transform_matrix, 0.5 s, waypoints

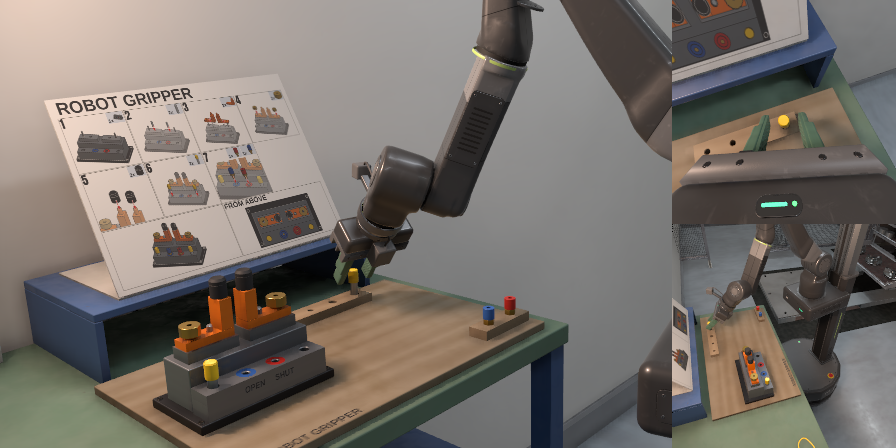R 632 -10 923, 57 -31 -77, -48 -88 0, 40. Base. Camera -28 998 1308, 55 -80 -25, -83 -55 -6
matrix: 0.672 -0.478 0.566 0.632 -0.366 -0.878 -0.307 -0.010 0.644 -0.001 -0.765 0.923; gripper: 0.040
base: 0.000 0.000 0.000

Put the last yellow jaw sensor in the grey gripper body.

matrix: 0.669 -0.486 0.562 0.632 -0.372 -0.874 -0.312 -0.010 0.643 -0.001 -0.766 0.922; gripper: 0.000
